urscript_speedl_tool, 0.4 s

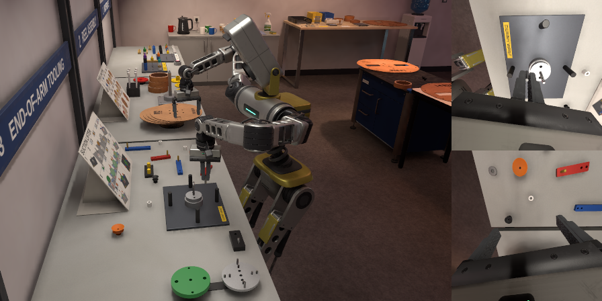R -178 690 1850, 0 100 0, -92 0 -40, 110. L -59 728 1288, 0 100 -1, -100 0 5, 7. Base. Camera 877, 1 43 90, 100 -2 0

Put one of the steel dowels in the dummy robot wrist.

speedl(in_tool([0.000, 0.000, 0.000, 0.00, 0.00, 0.00]), a=5) # right
rq_move(0) # right
speedl(in_tool([-0.098, 0.114, 0.081, -0.01, 0.00, -0.33]), a=5) # left
rq_move(255) # left
set_base([0.000, 0.000, 0.000])
